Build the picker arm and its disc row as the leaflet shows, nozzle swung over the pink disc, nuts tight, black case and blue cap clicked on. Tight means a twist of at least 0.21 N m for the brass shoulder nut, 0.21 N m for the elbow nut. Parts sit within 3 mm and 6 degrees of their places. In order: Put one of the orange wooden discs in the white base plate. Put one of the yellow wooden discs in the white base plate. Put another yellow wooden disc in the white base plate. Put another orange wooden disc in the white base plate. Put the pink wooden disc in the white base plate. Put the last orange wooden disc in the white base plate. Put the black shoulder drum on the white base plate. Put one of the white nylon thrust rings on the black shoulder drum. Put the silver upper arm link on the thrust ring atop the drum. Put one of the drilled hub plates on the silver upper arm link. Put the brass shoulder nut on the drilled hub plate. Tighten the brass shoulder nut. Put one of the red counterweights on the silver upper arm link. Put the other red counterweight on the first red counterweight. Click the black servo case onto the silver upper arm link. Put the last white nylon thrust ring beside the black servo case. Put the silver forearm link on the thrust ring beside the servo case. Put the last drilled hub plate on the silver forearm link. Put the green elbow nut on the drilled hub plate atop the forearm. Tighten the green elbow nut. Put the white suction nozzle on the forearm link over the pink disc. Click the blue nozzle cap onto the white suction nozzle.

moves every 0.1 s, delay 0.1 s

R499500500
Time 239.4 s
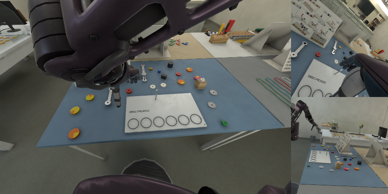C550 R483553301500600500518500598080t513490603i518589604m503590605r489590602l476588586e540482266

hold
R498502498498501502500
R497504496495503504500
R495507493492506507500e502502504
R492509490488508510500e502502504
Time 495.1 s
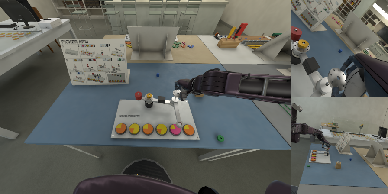C550 R539590330496600507478492597024t513515591i514566592m505538553r492536547l482535543e604533270

hold
R499500500
hold
R499503500500500501500
R500507500500500502500
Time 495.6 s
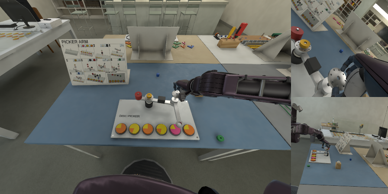C550 R538590330496600507478492597024t513515591i514566592m505538553r492536547l482535543e603533271

R501510500500500502500
R501509500
R499508500
R498508500
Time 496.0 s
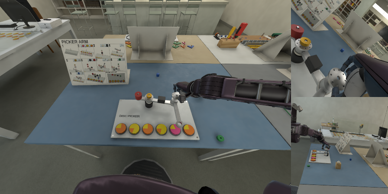C550 R539594330494600507478492597024t513515591i514566592m505538553r492536547l482535543e604536271

R498510500
R499511499
R499510499
R499506499
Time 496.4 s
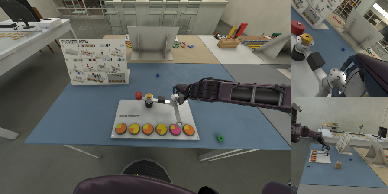C550 R539597330494600507478492597024t513515591i514566592m505538553r492536547l482535543e604539272

R499503500
R499501500
R499501500
hold
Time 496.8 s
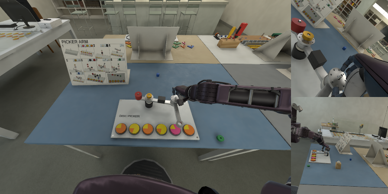C550 R539600330494600507478492597024t513515591i514566592m505538553r492536547l482535543e604540272

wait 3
R499501499
hold
hold
Rt502513497i501486495
R499502500500499500500t501504499i500495499
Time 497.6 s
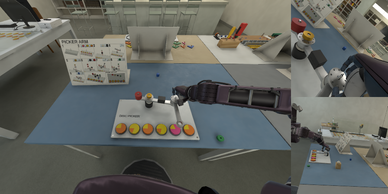C550 R539600330494600507478491597024t513515591i514566592m505538553r492536547l482535543e604540272

Rt500499500i500501500
Rt500497500i500504500
Rt497495501i500506502
Rt499488508i500513510m500499504r500500503l500498502
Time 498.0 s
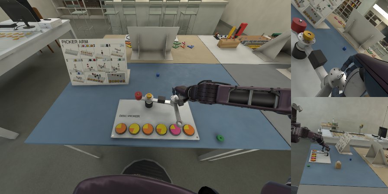C550 R539600330494600508477491597025t513514591i514566591m505538553r492536547l482535543e604540272

Rt500490508i500509509m500500505r500499503l500499502
R499499499i499504505m500500505r500499506l500499503
Rm500500505
Rt500499501m500500504r500499504l501498503
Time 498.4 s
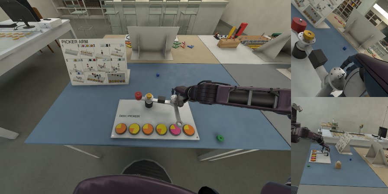C550 R539601330494600507477491597043t512502599i513579601m505537557r492535551l481534545e604540272

R499497500m500499504l501498503
R499486500r500500502e499488498
R501473498t500502498i500495495l500500502
R512468488t500505494i500490491
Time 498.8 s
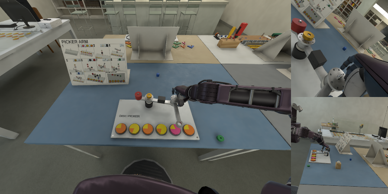C550 R539599330494600507477491597043t512501600i512578601m505536562r492534555l482532549e604539272

R525470477t500505494i500496494l500501501
R536479469499500499500t500504495i500497496
R541488465498500499500t500504496i500498498
R542496464498500499500t500504497
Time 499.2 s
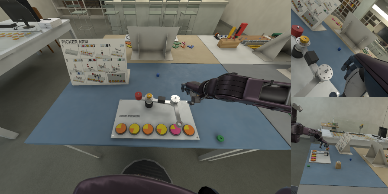C550 R548587323494600507477491597034t512507593i513570593m505536562r492534556l482533550e611535258

R543499463498500498500t500505499i500497500m500500499
R543501463498500498500t500501500i500499500m500501500
R543502463498500498500t501500500
R543507464497500498500
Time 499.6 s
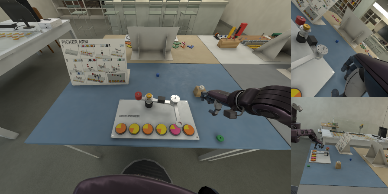C550 R564586310496600506477493597028t512511591i513567592m505536562r492534556l482533550e617544232

R542514465t500500499e490536444
R538525468497501498500i500501500e487533450
R532533473e485527458
R523540481498500498500e487519471
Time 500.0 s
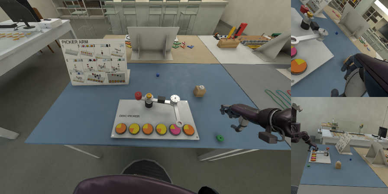C550 R582590296497600504477496597028t513511591i513567592m505537562r492534556l482533550e615558209

R514541489498500498500
R507536494
R502527498e500495498
R500514499499500499500e502492500
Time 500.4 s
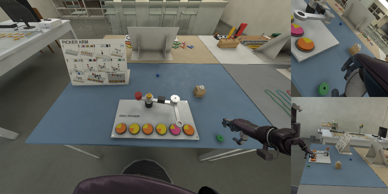C550 R591608288499600501477499597029t513511590i513568592m505537562r492534556l482533550e611563201

R499505500
hold
hold
hold
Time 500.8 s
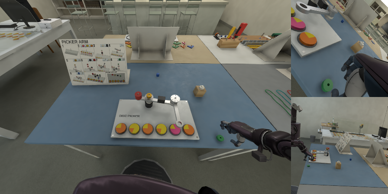C550 R591611288500600500478500597029t513511590i513568592m505537562r492534556l482533550e612561201

hold
hold
R499499502
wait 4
Rt501499503i500502504m500499503
Rt503493510i502509511m499504519
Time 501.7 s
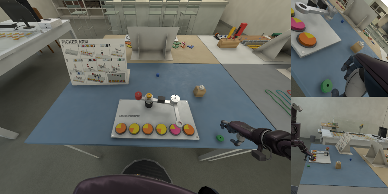C550 R591611288500600500477500597029t513511590i513568592m505537562r492534556l482533550e612561202

Rt500486513i503516512m499524537
Rt499483509i505516507m500544536
Rt499487503i505508503m501544522
Rt500492500m501531506
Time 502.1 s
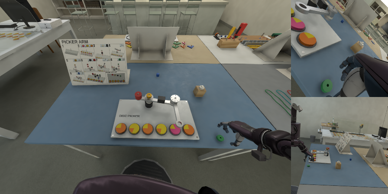C550 R591611288500600500477500597061t514498603i516585604m504558599r492534556l482533550e612561202

Rt499496500i502502500m501515501
hold
Rm500502500
R499501501t500509501i500495501m500495500
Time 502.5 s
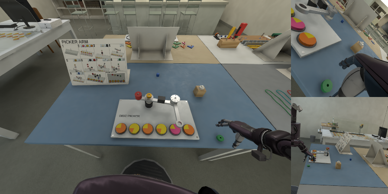C550 R591611288500600500477500597080t513490603i520589604m505589606r492534556l482533550e612561202

R499503500t500516501i500488501m500488499
R500506500t500515501i500487501m500489500
R500507500t500512500i500489500m500489500e501495500
R499508500t500506500i500490500m500488500e502492501
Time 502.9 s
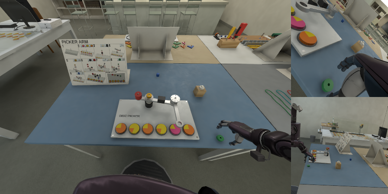C550 R591613288500600500478500597059t513505605i519576606m505578605r492534556l482533550e612560202

R498508500t500504500i500501500m500499500
R499507501t500511499i500498499m500497499r500500499l500500499
R499506501t500502500m500499500r499500500l501500500
R499506501t500507499i500494499m500493499r500500499l500500499e502494502
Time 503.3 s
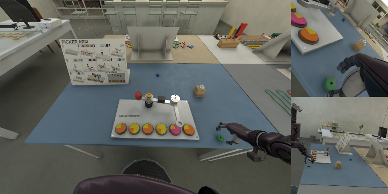C550 R591615288500600500478500597048t513512605i519572606m505573605r492534555l482533550e612558202

R499506500t500498500i500499500m500499500r500500501l500500501
R499506500t500497500i501499500m500498500
R499505500
R499505501
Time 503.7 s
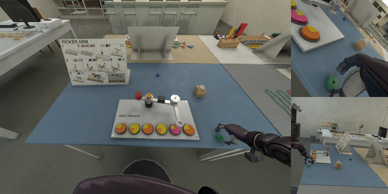C550 R591618288500600500477500597042t513513604i520568605m505568605r492534556l482533550e613557204

R499506501
R499506500t500505500i500495500m500495500
R499506500t500505500
R499506501m500495500e502495504
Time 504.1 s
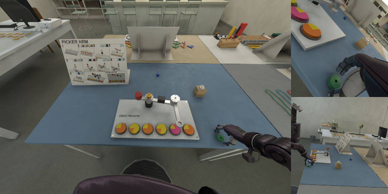C550 R591621288500600500477500597039t513514604i520566605m505565605r492534556l482533550e613557204

R499504501t500504500i500496500m500495500
Ri500496500m500496500
R499500500t500503500i500496500m500495500
Rt500504500i500496500m500496500
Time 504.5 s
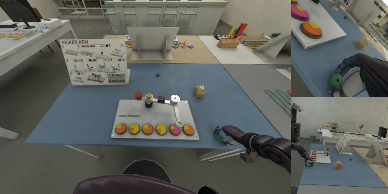C550 R591622288500600500477500597030t513518604i520561605m505560605r492534556l482533550e614556206

Ri500496500m500496500
Rt500499500i500496500m500501500
Ri500496500m500501500
Rt500505499i499500500m500498499r500500499
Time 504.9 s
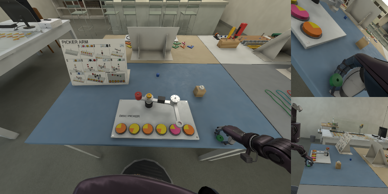C550 R591622288500600500477500597026t513518605i520557605m505558605r492534556l482533550e614556205

R499498500t501513497i499498499m500494498r500500497l500500498
R499494500l501500498
R499489501t501512498i499495499m500494499l501500498
R499486501t501511498i499494499m500493498r500500498l501500498
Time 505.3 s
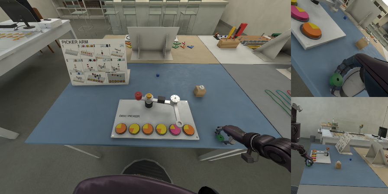C550 R591621288500600500478500597023t513521604i520557605m505557605r492534553l482533549e614556205

R499489500r500500498
Rt501512497r500500498l500500498
Rr500500498l500500498
Rr500500498
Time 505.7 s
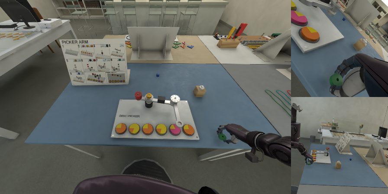C550 R591617288500600500478500597022t513521604i520557605m506556605r492534552l483533547e613556204

Rt500513496r500500498l500500498
R498492501500499500500i499494498m499493497r500500498
R498479501500497500500t500514496i499493498l500501498
R496464503500493500500r500501498
R493452506500488500500
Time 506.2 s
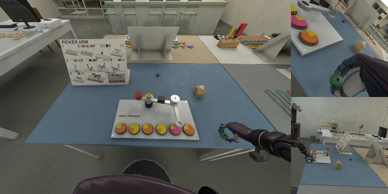C550 R591612288500600500475500597022t513522604i520557605m505556605r492534548l482534544e613555203

R488446510500484500500t501516495i499492498m500492497l500501499
R482447514500482500500r499501499
R475452521500481500500
R467460528499481500500r499501500
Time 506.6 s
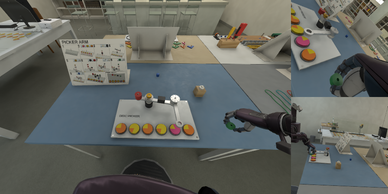C550 R586591292500600501454500589022t513522604i520557605m505556605r492535547l482535543e614553207

R461471533499481500500
R456482536500481500500
R454491537500482501500
R454496537500482501500e494483560
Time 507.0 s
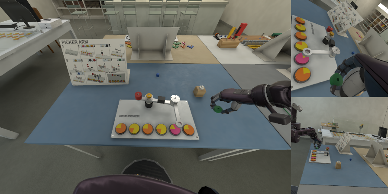C550 R572581304501600500434500575022t513522604i520557605m505556605r491536547l482535543e618547229

R454500537501482500500
R454502538501482500500
R455506536501482500500
R458509534501483501500
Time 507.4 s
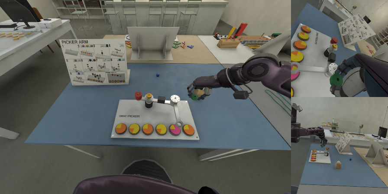C550 R551580320500600499415500553022t513522604i520557605m505556605r491536547l482535543e613541255

R467513527501486501500e479501540
R478516518501490500500e485504526
R488513508501494500500
R495507502
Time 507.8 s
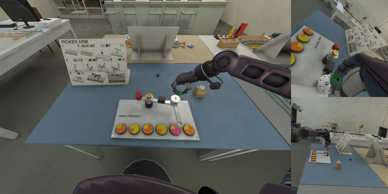C550 R539586330500600500407500537022t513522604i520557605m505556605r491536547l482535543e604541272

hold
Rt500516496
hold
hold
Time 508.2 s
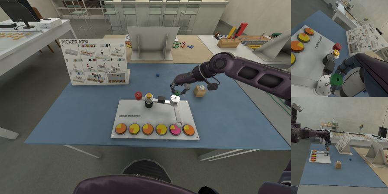C550 R538587330499600500407499536022t512522604i520557605m505556605r491536547l482535543e603542274

hold
hold
R499499498
hold
hold
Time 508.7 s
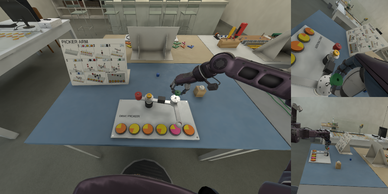C550 R538586330499600500407499536022t512522604i520557605m505556605r491536547l482535543e603542273

hold
R498505500499500500500
R498510499498500501500
R499511499
R499508499
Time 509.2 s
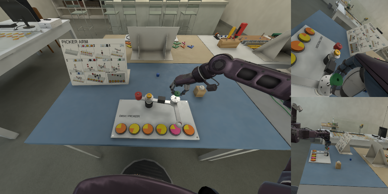C550 R538589330499600499407499536022t512522604i520557605m505556605r491536547l482535543e603543274

R499506500
R499504500
R499503500500500500500
R499502499
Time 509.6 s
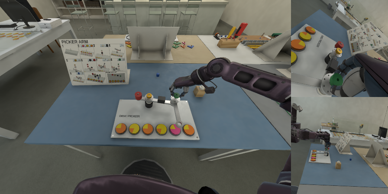C550 R538591330498600498407499536022t512522604i520557605m505556605r491536547l482535543e603545274

hold
hold
hold
R498503499
R499506499
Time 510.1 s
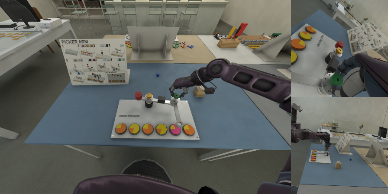C550 R538592330498600498407499536022t512522604i520557605m505556605r491536547l482535543e603545274

R499505499501500499500
R499502500502503498500
R498500499501518498500
R499500499500535499500
